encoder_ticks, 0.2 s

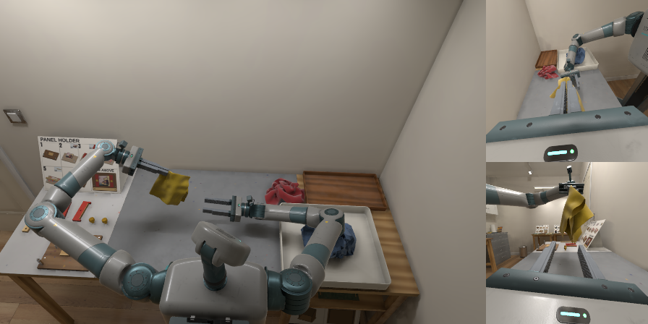R joints 72 32 -101 101 -146 -29 -136, 550 114 160, 0 99 12, 99 2 -16, 57. L joints 107 68 -98 92 -22 72 -71, 572 282 354, -2 -91 -41, -100 0 4, 3. Torso joints 651. Base. Camera -355 -85 1349, 71 2 -70, 5 -100 2
2863,2415,897,3201,384,1719,496,57,3263,2820,933,3099,1800,2867,1242,3,651,0,0,2048

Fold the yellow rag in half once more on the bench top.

2844,2408,916,3194,371,1722,456,56,3260,2818,935,3093,1804,2883,1237,0,651,0,0,2048
